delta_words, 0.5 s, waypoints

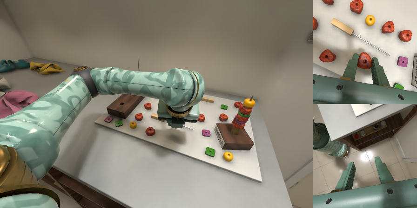R 517 155 45, -36 90 23, 55 0 84, 44. L 68 332 336, 7 91 42, 99 -1 -14, 29. Base. Head 38 37. Camera 404, 0 60 80, 100 0 0

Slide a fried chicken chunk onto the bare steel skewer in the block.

R right 0 L left 84 up 87 away 142 tipaway 0 close 5 B500500500 E500500
